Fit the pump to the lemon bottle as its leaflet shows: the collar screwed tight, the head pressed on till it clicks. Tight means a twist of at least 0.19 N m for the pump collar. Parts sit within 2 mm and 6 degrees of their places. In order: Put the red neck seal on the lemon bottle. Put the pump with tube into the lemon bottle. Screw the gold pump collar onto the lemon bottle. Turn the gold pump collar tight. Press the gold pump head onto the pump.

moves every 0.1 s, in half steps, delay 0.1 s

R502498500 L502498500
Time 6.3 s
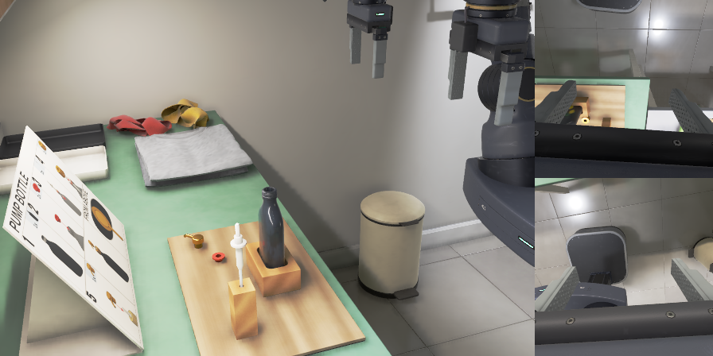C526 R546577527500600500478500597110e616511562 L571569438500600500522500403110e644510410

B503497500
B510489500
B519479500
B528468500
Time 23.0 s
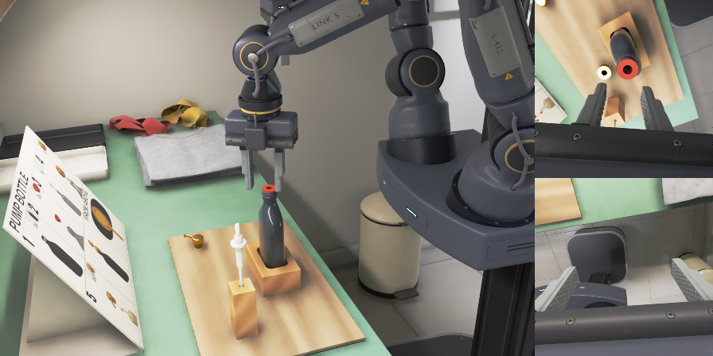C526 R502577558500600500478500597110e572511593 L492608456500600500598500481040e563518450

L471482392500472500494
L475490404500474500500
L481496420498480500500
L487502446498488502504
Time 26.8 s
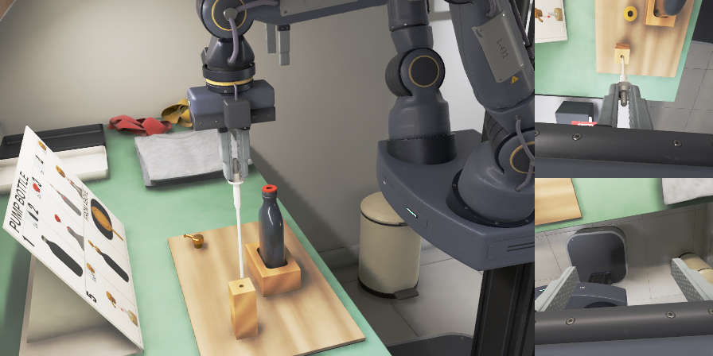C526 R502577558500600500478500597110e572511593 L485584433500600500594500533011e562519448

L527436586500466500500
L527442590500466500500
L527446588500468498500
L527450586502470498500
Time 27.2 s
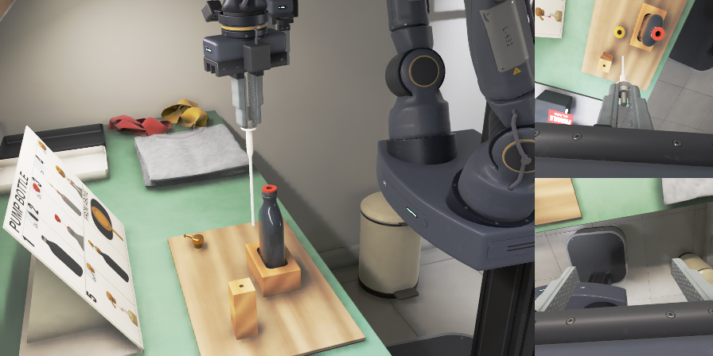C526 R502577558500600500478500597110e572511593 L491572451500600499584500555011e569514455

L525460578502474500500
L521472566500480500500
L517484548500486500500
L512494532500492500500
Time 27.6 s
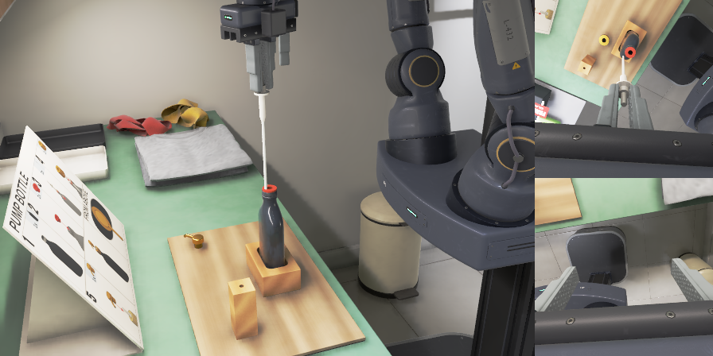C526 R502577558500600500478500597110e572511593 L495566465500600500574500567011e573512459

L508498514
hold
hold
L502500500
hold
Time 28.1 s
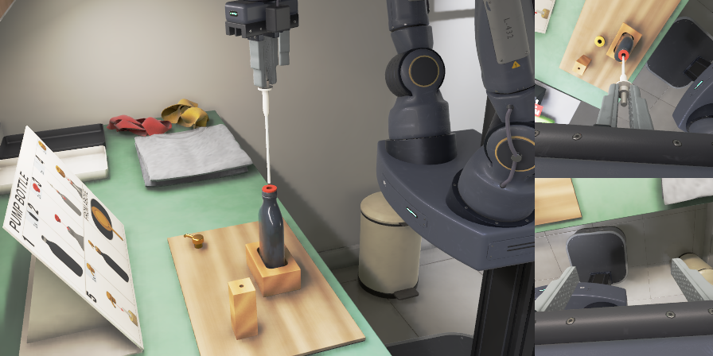C526 R502577558500600500478500597110e572511593 L496566467500600500573500568011e574511459

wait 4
L502500498
hold
hold
hold
L504504500
L506512500
L504522500
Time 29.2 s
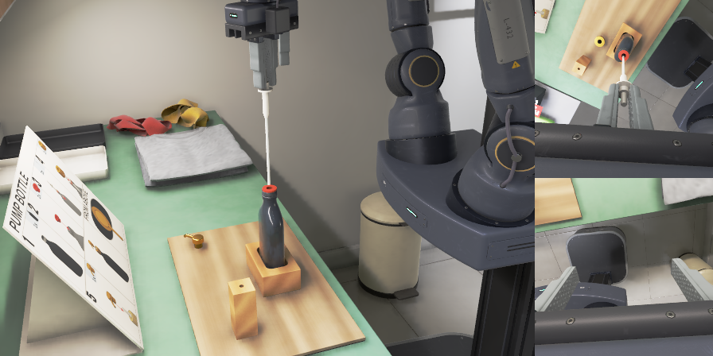C526 R502577558500600500478500597110e572511593 L496567467500600500573500568011e574511459

L502534500
L502562498
L502588498
L502602498
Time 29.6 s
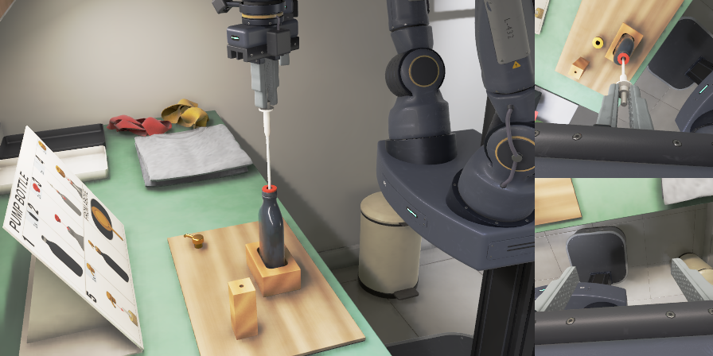C526 R502577558500600500478500597110e572511593 L496580467501600500573500568011e573512459

L502600500
L502586498
L502574498
L502556498
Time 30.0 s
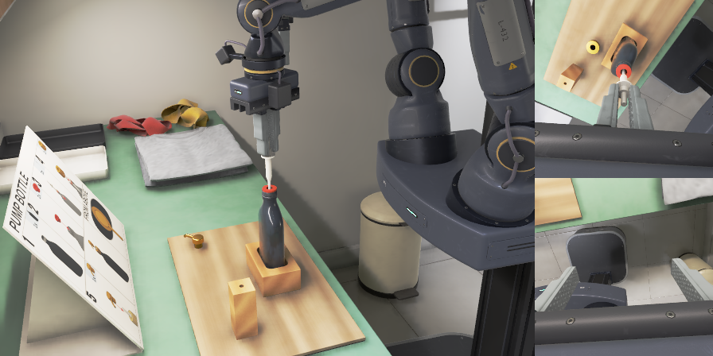C526 R502577558500600500478500597110e572511593 L496599467501600500573500568011e569513460

L502546500
L502536500
L502530500
L502520500
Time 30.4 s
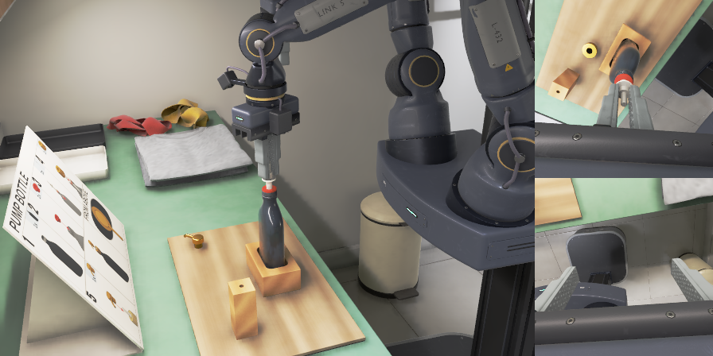C526 R502577558500600500478500597110e572511593 L496607467500600500573500568011e566515460

L504512500
L502506500
hold
hold
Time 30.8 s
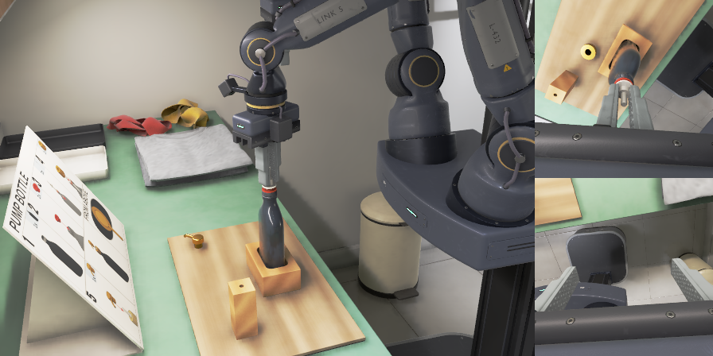C526 R502577558500600500478500597110e572511593 L496609467500600500573500568011e565515461

hold
L504502498
L504506498500498500525
hold
hold
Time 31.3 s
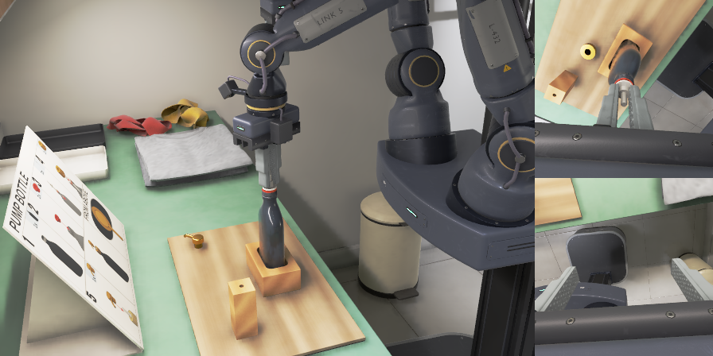C526 R502577558500600500478500597110e572511593 L496610467500600500573500569011e565515461

hold
hold
hold
L500496500500500500514
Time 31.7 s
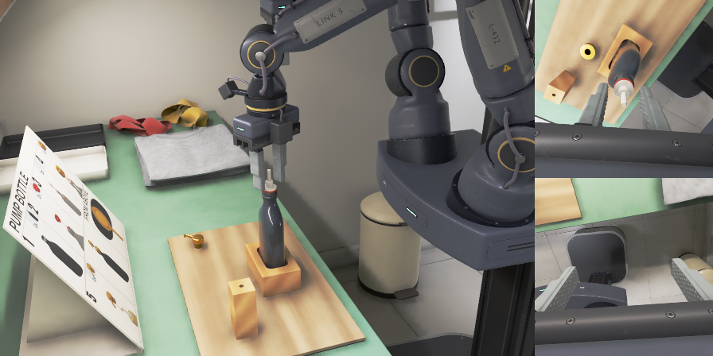C526 R502577558500600500478500597110e572511593 L496610467500600500573500569036e565515461

L490480508500494500500
L476466514500486500500
L450478505500476500500
L432504489500468500500
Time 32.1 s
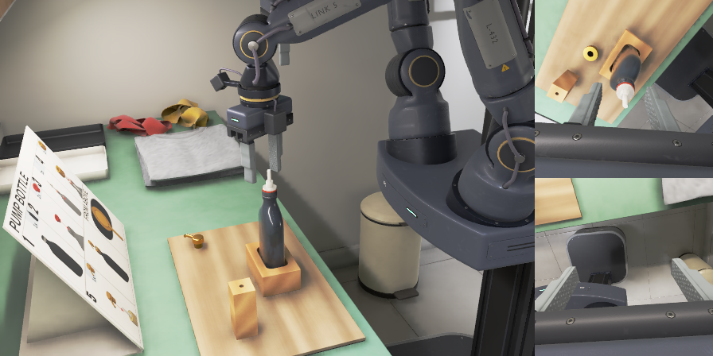C526 R502577558500600500478500597110e572511593 L490605468500600500566500575050e562516463

L436544473500462500500
L454574463500462502500e440542497
L475592458500462502500
L487598458500464502500
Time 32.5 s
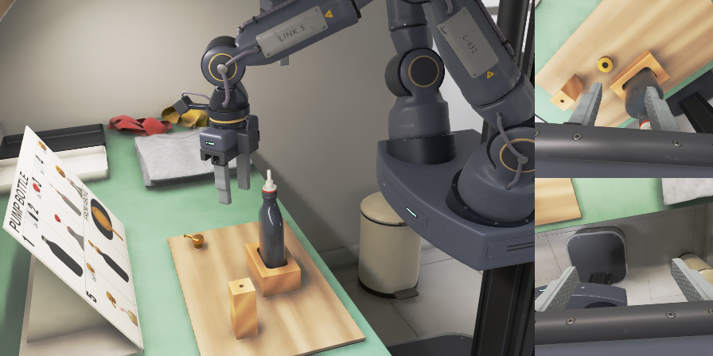C526 R502577558500600500478500597110e572511593 L480619462501600500544500590050e550525464

L496602462500472500500
L504600466500480502500
L510586474500490502500
L512574480
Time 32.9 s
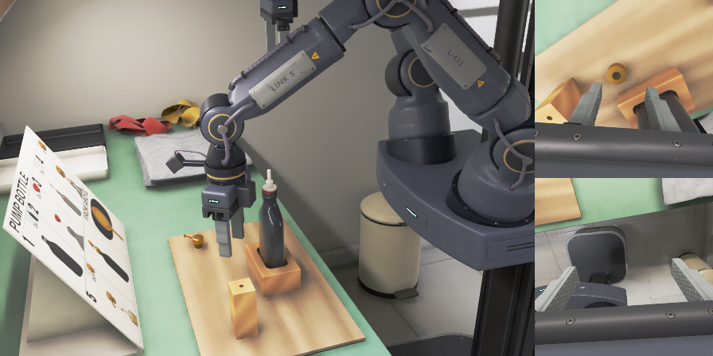C526 R502577558500600500478500597110e572511593 L479639455500600500529500596050e541533463

L510552486
L508530492
L506514496
hold
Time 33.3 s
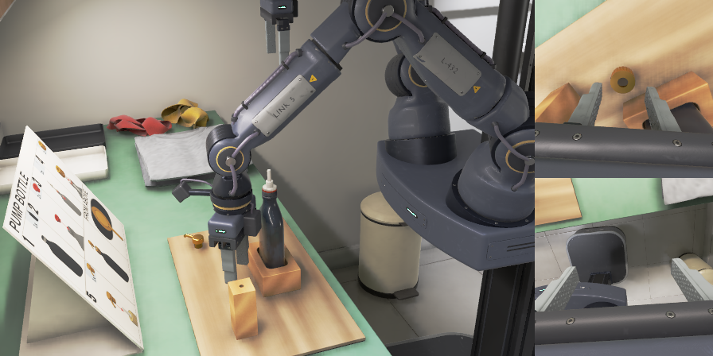C526 R502577558500600500478500597110e572511593 L481647453500600500529500596050e538536462

hold
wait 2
L502518498
L502536498
L502544498
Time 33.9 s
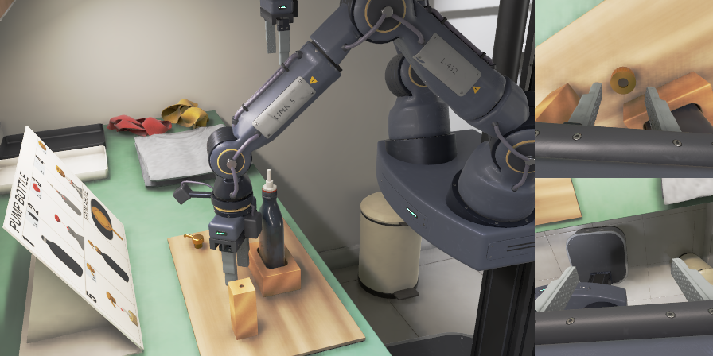C526 R502577558500600500478500597110e572511593 L481650453500600500529500596050e537538462

L502538500
L502526500
L502516500
L502506500
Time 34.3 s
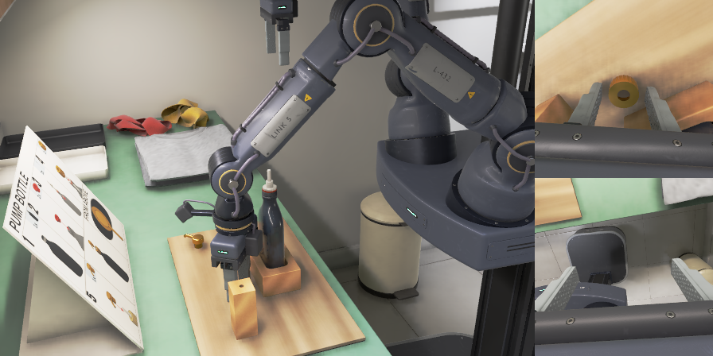C526 R502577558500600500478500597110e572511593 L481657453500600500529500596050e534542462

L502502500
hold
L502498500500500500472
hold
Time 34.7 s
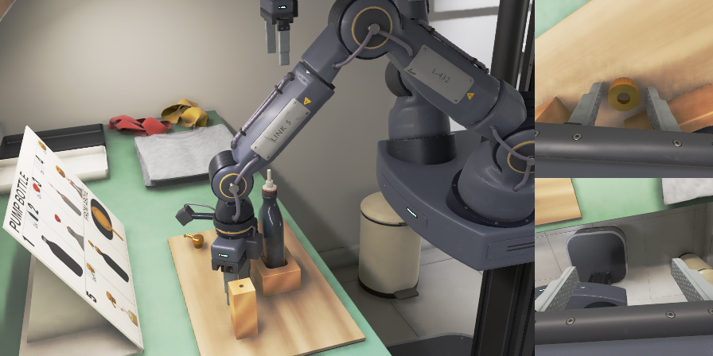C526 R502577558500600500478500597110e572511593 L481657453500600500529500596050e534542462

hold
hold
hold
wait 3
L502476500
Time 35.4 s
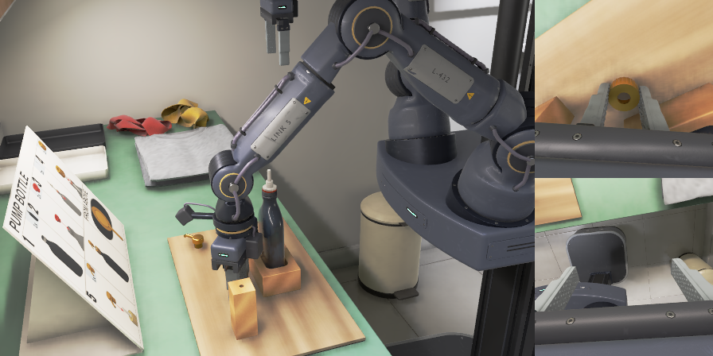C526 R502577558500600500478500597110e572511593 L481657453500600500529500596034e534542462

L500450502
L496422508
L492412516
L492404528500502500500e534460508
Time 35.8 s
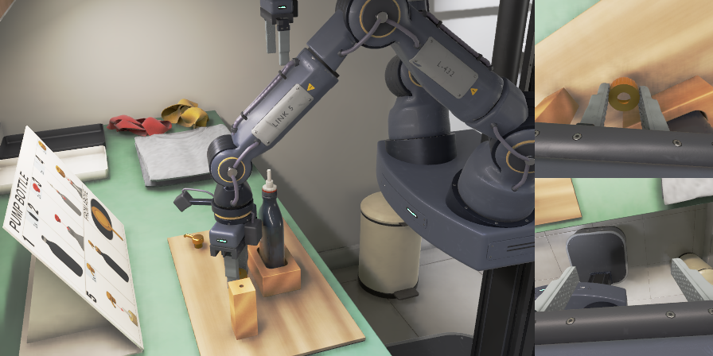C526 R502577558500600500478500597110e572511593 L480646454500600500529500596034e540535463

L496404538500506500500
L504400540500508500500
L514400538500508498500
L522398532500510498500
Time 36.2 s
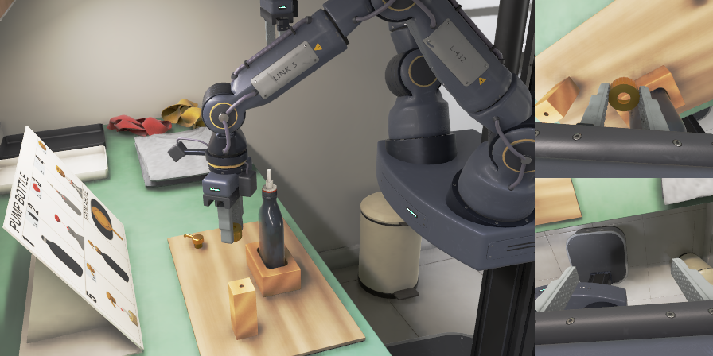C526 R502577558500600500478500597110e572511593 L480626462500600500533500594034e549526466

L528402528500510500500
L534400526500510500500
L542402525500510500500
L552426511500508500500
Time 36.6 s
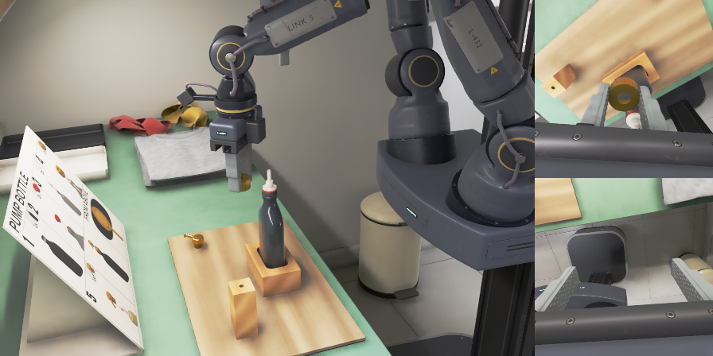C526 R502577558500600500478500597110e572511593 L485605468500600500540500592034e561517466

L560452501500508498500
L548494491500506498500
L528526490500504500500
L512540492500502500500
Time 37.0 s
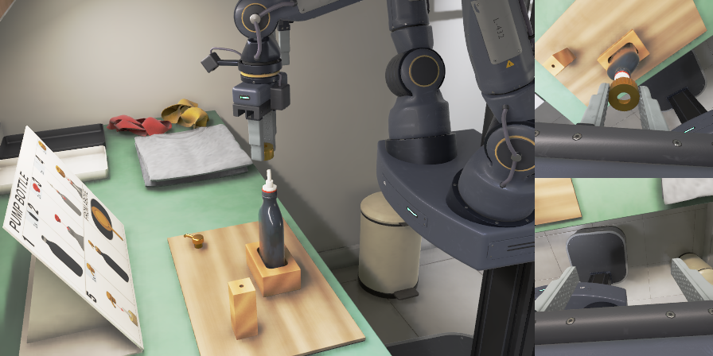C526 R502577558500600500478500597110e572511593 L496598467500600500544500590034e569513463

L504534496
L502528500
L502524500
L502522500
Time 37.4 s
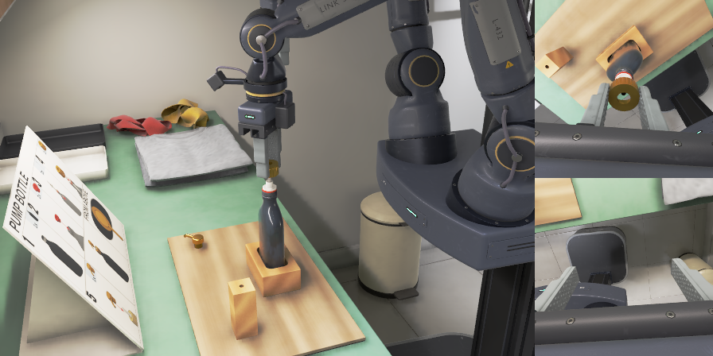C526 R502577558500600500478500597110e572511593 L496605467500600500545500589034e567514463

L502520500
L502516500
L502512498
L502508500
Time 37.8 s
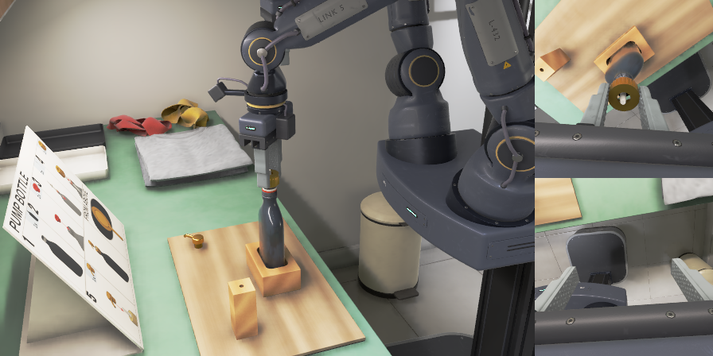C526 R502577558500600500478500597110e572511593 L496609467500600500545500589034e565515464

L502506500
L502504500
hold
hold
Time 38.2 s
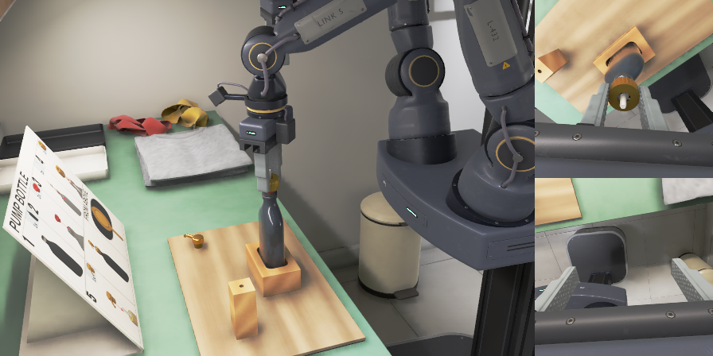C526 R502577558500600500478500597110e572511593 L496611467500600500545500589034e565515464

hold
L504504498
L504510496
hold
hold
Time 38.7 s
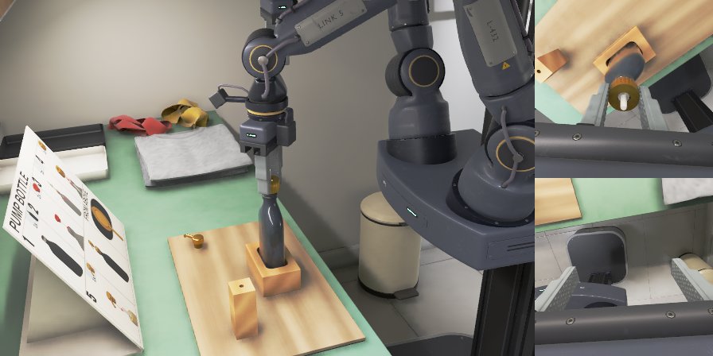C526 R502577558500600500478500597110e572511593 L496612466500600500545500589034e564515464

hold
L504502500
L502506500500504500500
L502506500500526500500
L502502500500554500500
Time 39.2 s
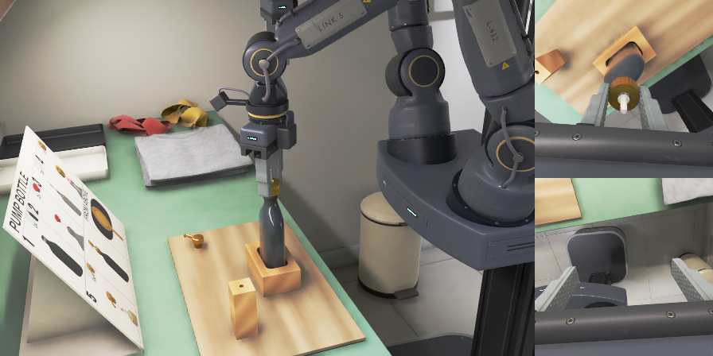C526 R502577558500600500478500597110e572511593 L496613466500600500548500588034e564515463

L502502498502580500500
L502502498502600500500
L502502500500608500500
L502504500500612500500
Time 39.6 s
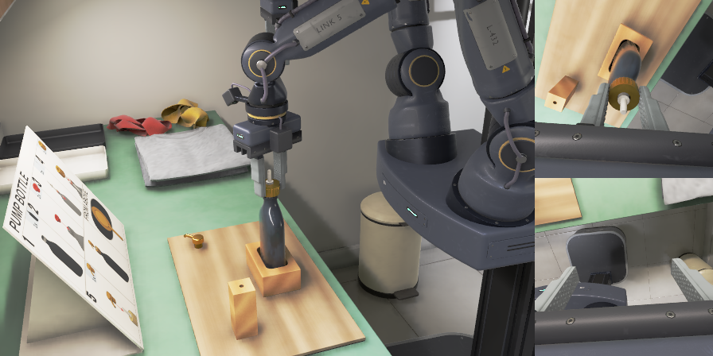C526 R502577558500600500478500597110e572511593 L496613466500600500589500546034e564516458

L502502498500610500500
L502502498502610500500
L502502500500612500500
L502502500500610500500
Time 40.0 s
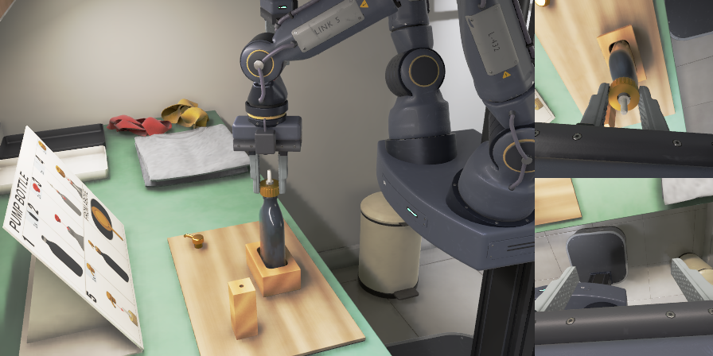C526 R502577558500600500478500597110e572511593 L496613466500600500595500470033e563517452

L502502500500610500500e494512466
L502502498500612500500
L502504498500612498500
L502504500500612498500
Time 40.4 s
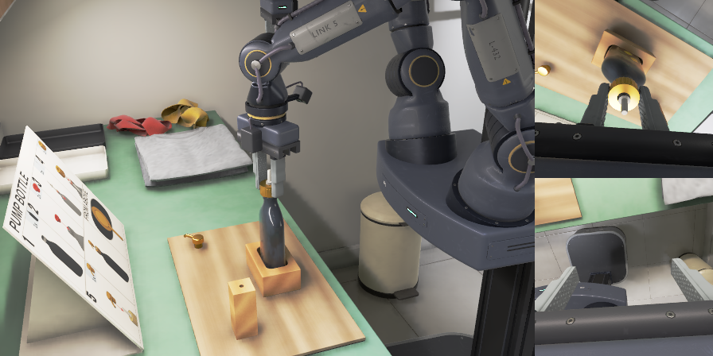C526 R502577558500600500478500597110e572511593 L496613467500600500546500411033e563519446

L502504500500610500500
L504504500500610500500
L504504500500610500500
L502504498500610500500
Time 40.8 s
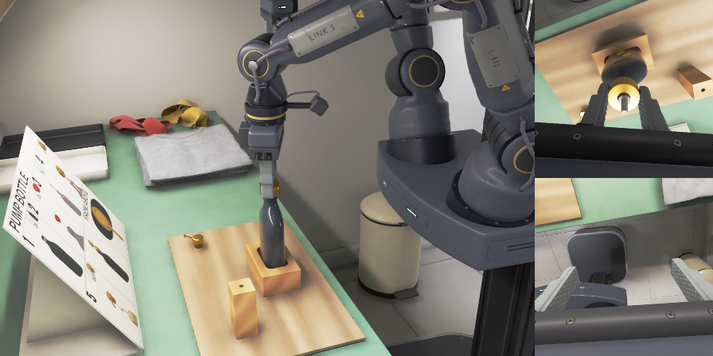C526 R502577558500600500478500597110e572511593 L496613467500600500471500404033e562521441

L502504498500612500500
L504504498500610500500
L504504498500610500500
L504504498500608500500
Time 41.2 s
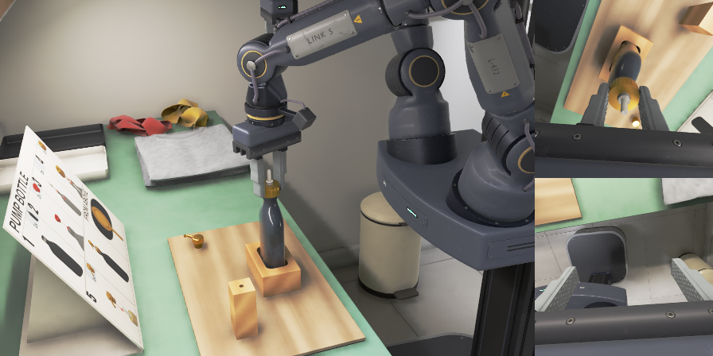C526 R502577558500600500478500597110e572511593 L496614467500600501411500454033e561524436

L502504498500610500500
L502504498500610500500
L502504498500610500500
L504504498500612502500
